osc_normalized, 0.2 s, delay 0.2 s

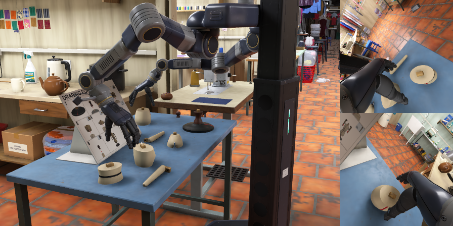R 649 12 108, 0 0 -100, 72 70 0, 96, tips 15 -12 123, 21 106 124, 4 106 125, -13 107 122, -28 104 102. L 192 526 125, 9 -14 -99, 98 19 7, 93, tips 15 7 124, 21 -102 125, 4 -101 125, -13 -102 122, -28 -101 104. Base. Camera -770 1260 520, 68 -70 -24, -72 -70 -1

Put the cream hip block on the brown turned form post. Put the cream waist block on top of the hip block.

[0.000, 0.000, 0.000, 0.000, 0.000, 0.000, -1.00, 0.000, 0.000, 0.000, 0.000, 0.000, 0.000, 0.000, 0.000, 0.000, 0.000, 0.000, 0.000, 0.000, 0.000, 0.000, 0.002, 0.137, -0.118, 0.101, 0.030, -0.189, -0.94, 0.000, 0.000, 0.000, 0.000, 0.000, 0.000, 0.000, 0.000, 0.000, 0.000, 0.000, 0.000, 0.000, 0.000, 0.000, 0.000, 0.000, 0.000]
